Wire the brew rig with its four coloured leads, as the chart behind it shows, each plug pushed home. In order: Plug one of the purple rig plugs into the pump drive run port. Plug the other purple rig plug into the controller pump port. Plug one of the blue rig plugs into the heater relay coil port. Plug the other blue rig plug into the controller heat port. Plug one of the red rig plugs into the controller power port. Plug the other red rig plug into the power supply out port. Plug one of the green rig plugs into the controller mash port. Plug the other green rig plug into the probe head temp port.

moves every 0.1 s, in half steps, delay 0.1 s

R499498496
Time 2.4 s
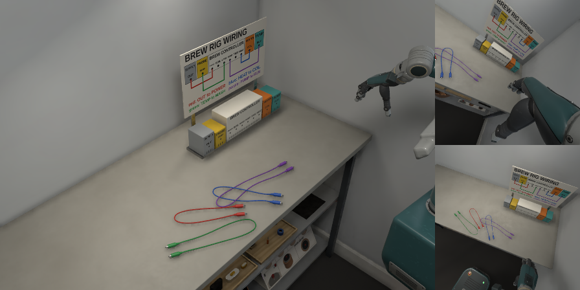C539 R626700553500600500439500579096t515488623i521606624m504606625r487607622l472604602e718665506

Rm500498500
Ri498500500m500481499r500489501l500498501
Ri496500500m500456485r500458494l502476507
Ri495500500m502445462r502436467l506446496
Rm502458456r503448447l507438468
Ri498500500m502481468r502476456l504462454
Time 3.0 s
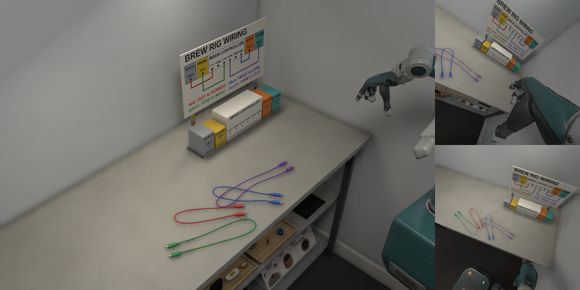C539 R626700553500600500439500579076t515488623i517605624m505553600r488551604l476564606e718665506

Rm501495487l502488462
Rm500499494l500500484
Rm500500495r500501495l501500495
Rr500500498 B501500503
Rr500500498 B502498509
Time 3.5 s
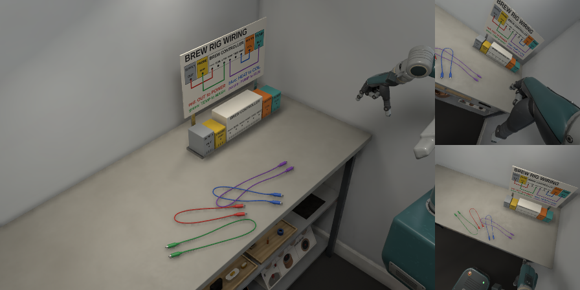C539 R626700553500600500439500579072t515488623i516605624m506543575r490540568l479539561e718665506

Rr500500498l500500499 B505497519
Rr500500498 B508495530
B511493540
B513491549
B516490557
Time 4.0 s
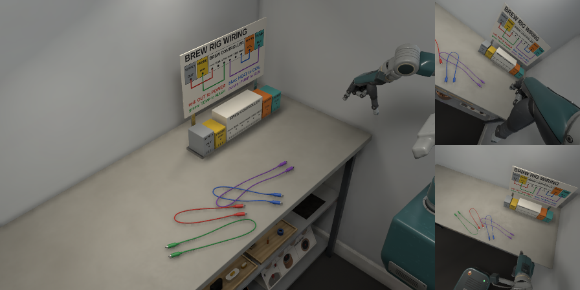C539 R614700555500600500432500573072t515488623i516605624m506543574r490540566l479539559e712665514

R499500498 B518490565
B519489571
B521488577
B522487581
B523487584
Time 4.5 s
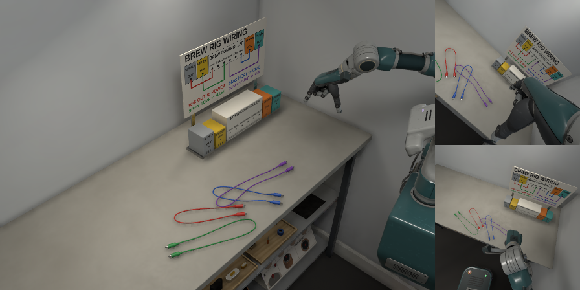C539 R577700554500600500415500552072t515488623i516605624m506543574r490540566l479539559e680665543

B523487586
B524487588
B524487588
B524487586
B523487582
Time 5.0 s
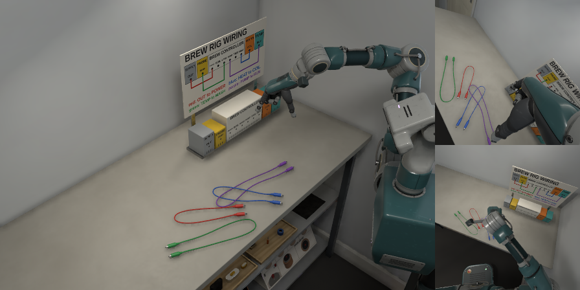C539 R541700543500600500404500527072t515488623i516605624m506543574r490540566l479539559e648665559

B521487578
B520488573
B518489568
B516491561
B514492553
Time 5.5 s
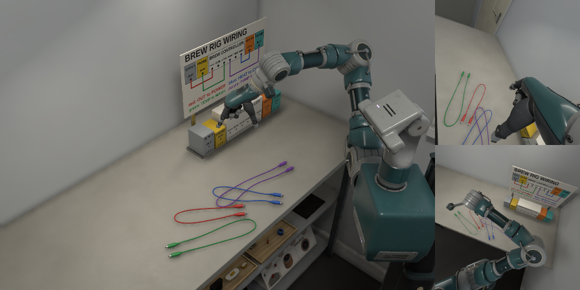C539 R511700525500600500400500501072t515488623i516605624m506543574r490540566l479539559e609665567

B512493543
B509494534
B506496524
B503497514
hold
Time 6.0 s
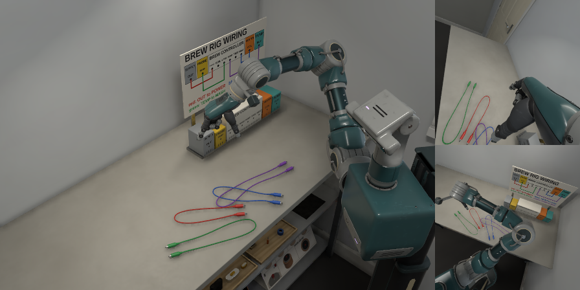C539 R498700512500600500401500488072t515488623i516605624m506543574r490540566l479539559e586665567

hold
hold
hold
hold
hold
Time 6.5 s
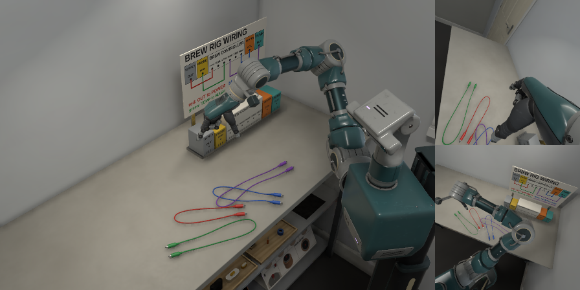C539 R499700512500600500401500488072t515488623i516605624m506543574r490540566l479539559e586665567

R498498501501500502500
R491494505500500506500
R480492510500502513500
R469488516502502518500e506506505
R458484521501502525500e509504503
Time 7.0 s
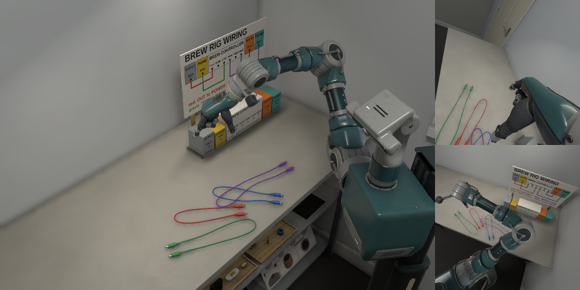C539 R494699514493600500401493488072t515488623i516605624m506543574r490540566l479539559e586666568

R452476528503502530500e511506507
R446472534503502537500e509510510
R443468539506500540500e510512512
R442462541508496546500e512512511
R444456543510492547500e514512510
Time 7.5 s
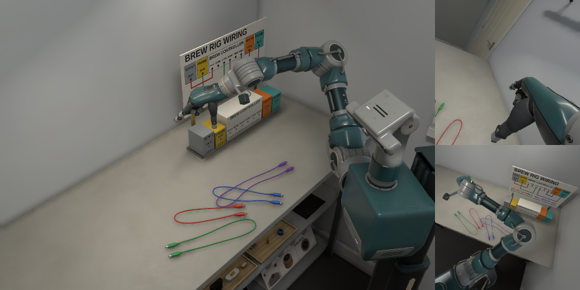C539 R478691524462593504408463487072t515488623i516605624m506543574r490540566l479539559e589667569

R448454541515490548500e514514510
R456454539519486548500e512516513
R465458534522480550500e515518514
R475464529526476549500e515518514
R486476521530470543500e514520512
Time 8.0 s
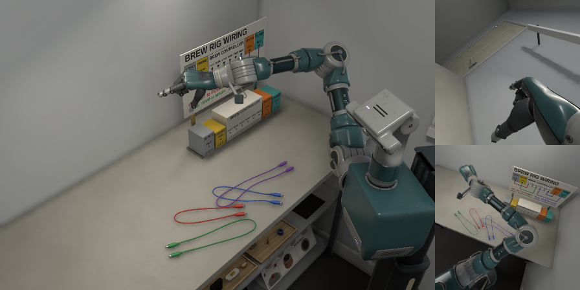C539 R467681533430571508430435470072t515488623i516606624m506543574r490540566l479539559e592669571

R497490511535466537500e512520513
R508508504539460530500
R520530498543456522500
R532552496545452515500e514522512
R547578496546450507500e514522512
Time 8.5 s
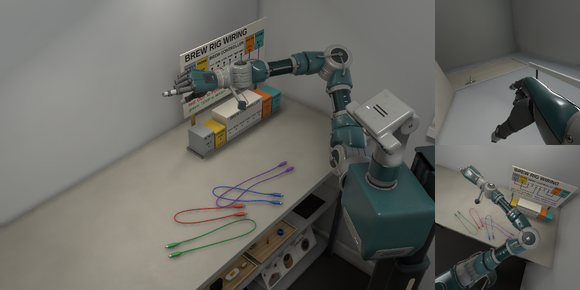C539 R468683535412547498470439427072t515488623i516606624m506543574r490540566l479539559e596674574

R558602499547448496500e514520510
R569618506548448485500e511516509
R581632517547448477500e509516510
R595640529547448469500e509516510
R607642542544452461500e509516508
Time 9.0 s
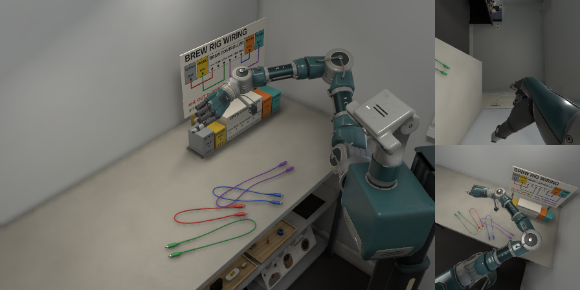C539 R483711537421558482501472404072t515488623i516605624m506543574r490540566l479539559e599678576

R615638554543456455500e508516506
R623628564541458451500e506516506
R625614572538462448500e502516508
R627598578538466446500e502516508
R625582578533470446500e502516506
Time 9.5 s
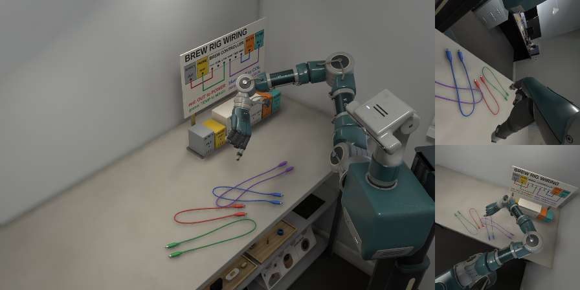C539 R514744553457589484533499406072t515488623i516605624m506543574r490540566l479539559e602682578

R618564576531474446500e500516506
R611548572528478449500e500516506
R598534566526482454500e499512504
R587522559523486459500e499512504
R574512550520488462500e499510504
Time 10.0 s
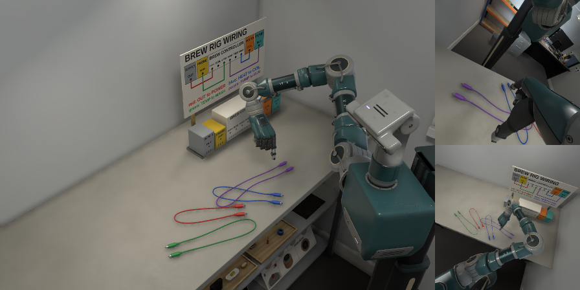C539 R544759572499600503553503415072t515488623i516605624m506543574r490540566l479539559e604685580

R561506540516492470500e497512505
R547502529513494475500e497508503
R532500522509496482500e497508503
R519498513507498489500
hold
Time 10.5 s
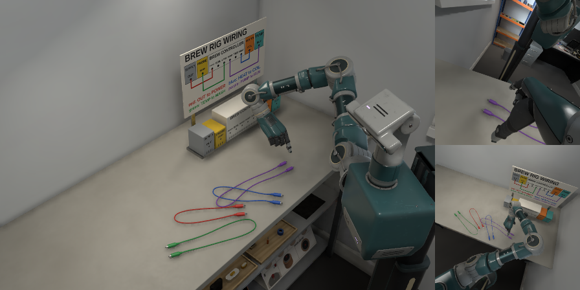C539 R557760582520597515558500419072t515488623i516605624m506543574r490540566l479539559e604687580

R504498499
hold
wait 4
R501498496
R503498495
hold
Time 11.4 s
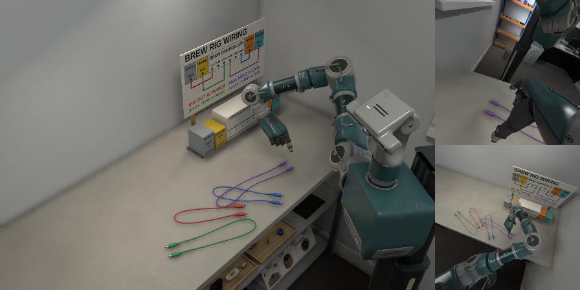C539 R558760582521597515558500419072t515488623i516605624m506543574r490540566l479539559e604686580

hold
hold
R501512497t500505501i500496501
R501524497500498500500t500510501i500490501
R499534496t500511501i500489501
R499538496t500511500i500487497
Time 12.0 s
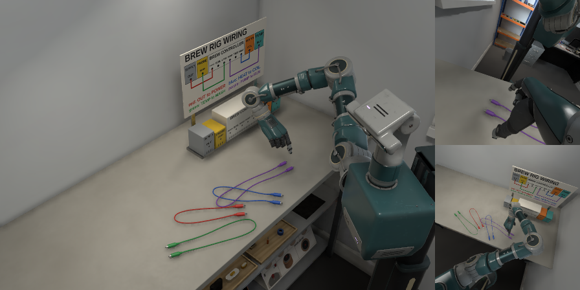C539 R558763582521597515559500419061t515495624i516598625m506543574r490540566l479539559e604687580

R501542496t500511495i499487489
R501546497500500500500t500512488i500486483
R501544497t501512483i501489486
R502540499t501509487i502490493
R502532499t501510492i502490498
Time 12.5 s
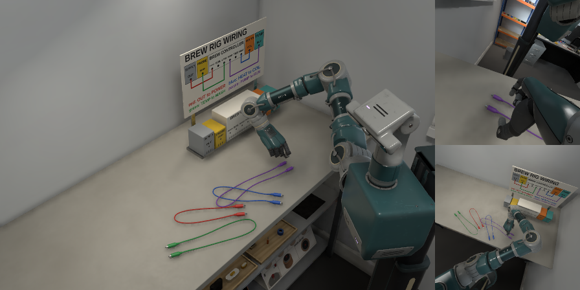C539 R558774581521597515559500419031t516514611i516577608m506543574r490540566l479539559e600691582

R502530499t500510498i501490500
R502524499t501511499i500495500
R499520498t500503500i500499500
R499512498500500500500t500501499i501496498m500500499r500501498l500501499
R501504497t500497500i500498500m500500501r500501500l500501500
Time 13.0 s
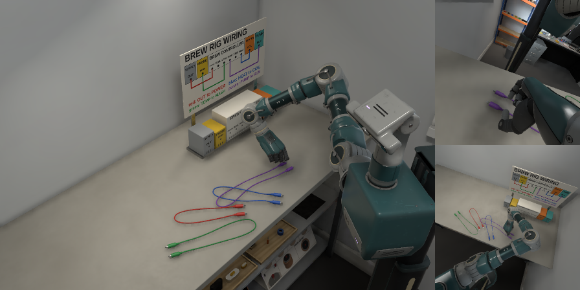C539 R558781582521597515559500419015t517525606i517567607m506543574r490540566l478539559e598694583

Rt500502500m500500501
Rm500500501r500500501l501500501
Rt500506498i501494497m500500498r500500499l501500499
R507506502t500503500i500499500m500501500r500499500l500499500
R519520507500502500500t501504499i501496499m500500499r500500499l500500499
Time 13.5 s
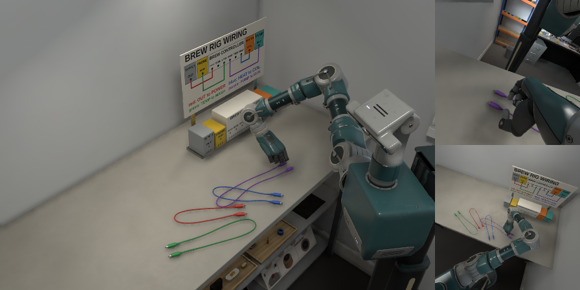C539 R558781582521597515559500419009t517529606i518563607m506543573r490541566l479540559e598694583

R526536511t500500501i499503501m500500501r500500501l500500501
R524546509500504500500m500500501
R516546505
R507536502t500499500
R501522497
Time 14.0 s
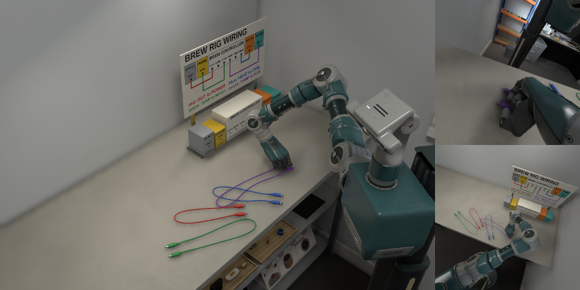C539 R563791584522597514557499418010t517529606i518565607m506543574r490540566l479539560e597696583

R501516497i500501501
Ri499502502
Ri499502503
hold
Ri499503503
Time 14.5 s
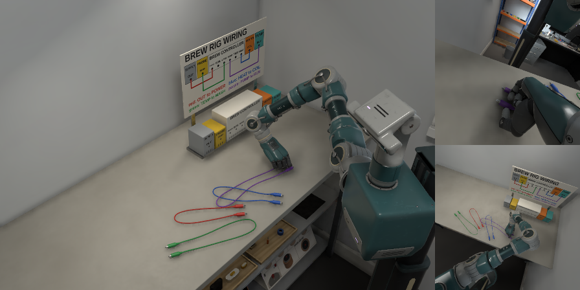C539 R562792584523597513557498418009t517529606i518563606m506543574r490540566l479539560e596697583

Ri499504503
R503512495505500503500i499505504
hold
Rt500503500i499501503
Rt501505500i500497501
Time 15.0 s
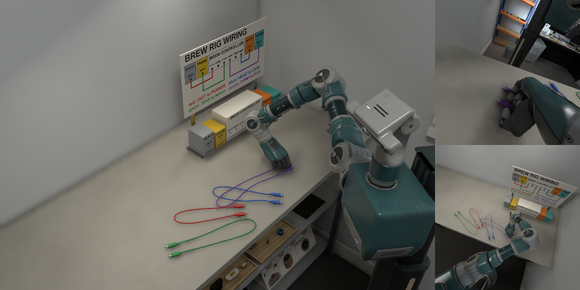C539 R562792584523597513557498418008t517529606i518562607m506543574r490540566l479539560e596697583

Rt500505500i500496501
Rt500504500i500496501
Ri501495500
Rt500500499i500497498r500500499
Rt501506496i502493495m500500497r500500497l500500498
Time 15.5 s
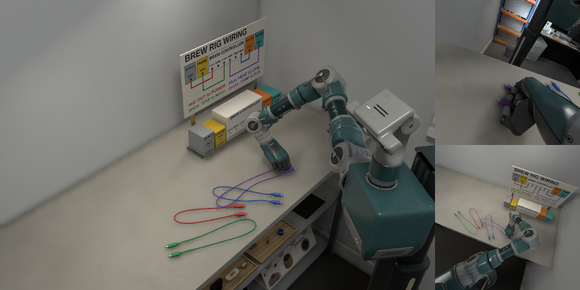C539 R563793584522596514557499418002t518534607i519558609m506543574r490540566l479539560e596697583

Rt501511494i502489493l501500497
Ri502491495m500500497r500500497
Rt501507498i501494498m500500497r500500497l501501497
Rt501505498i501495498m500500497r500500497
Rm500500497r500500497l500500498
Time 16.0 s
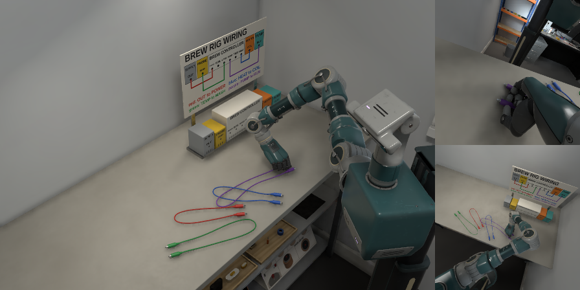C539 R563793584522596515557500418001t518534606i519557607m506544569r490540562l479540555e596697583

Rm500500497r500500497l500500498
Rm500500497l500500498
Rm500500497r500501497l500501498
hold
Rm500501498l500501498
R502494499m500501498r500501498
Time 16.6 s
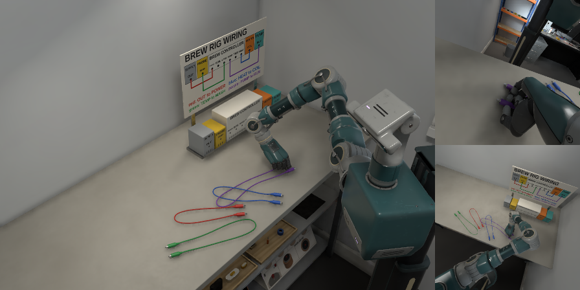C539 R562793584522596515557500418001t518534606i519557607m506544565r490541558l478541552e596697583

R501488497
R501478497
R501470497i501495498r499502499
R501464497
R502462499e516490497
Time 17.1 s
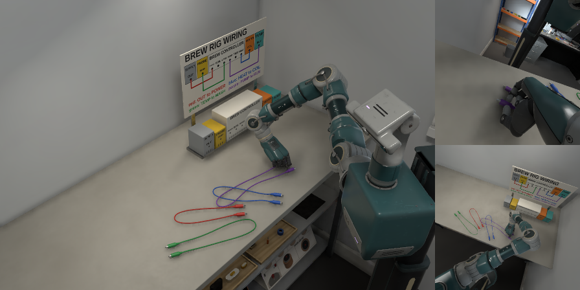C539 R563789584522597515557500418001t518535606i519557608m506545563r490543556l478541551e598694583

R502464499
R502470499
R502482499
hold
hold
